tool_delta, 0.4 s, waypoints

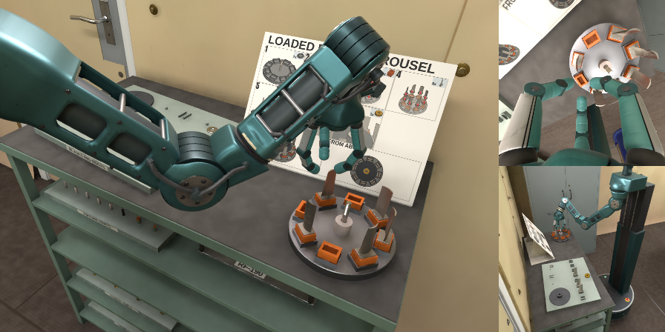R 153 379 532, 6 100 4, -1 5 -100, 31, tips 0 -24 152, 21 12 152, -21 12 153. Base. Camera 523, 2 59 80, 100 -4 0

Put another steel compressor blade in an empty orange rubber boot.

R373423502504500499499t500500500i501500501m500500500 B500500500
